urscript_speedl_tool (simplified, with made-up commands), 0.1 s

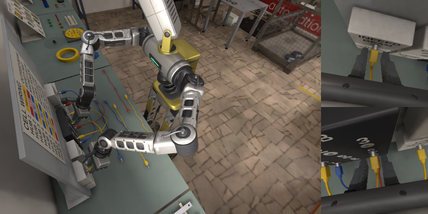R -409 808 478, -46 84 -28, -53 -1 85, 25. L -245 757 212, -46 84 -28, -52 0 85, 25. Base. Camera 1743, 7 80 60, 100 -8 0

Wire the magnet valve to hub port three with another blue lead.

right: speedl(in_tool([-0.004, 0.000, -0.123, 0.00, 0.00, 0.00]), a=5)
right: rq_move(197)
left: speedl(in_tool([0.018, 0.000, -0.066, 0.00, 0.00, 0.00]), a=5)
left: rq_move(197)
set_base([0.000, 0.000, 0.00])
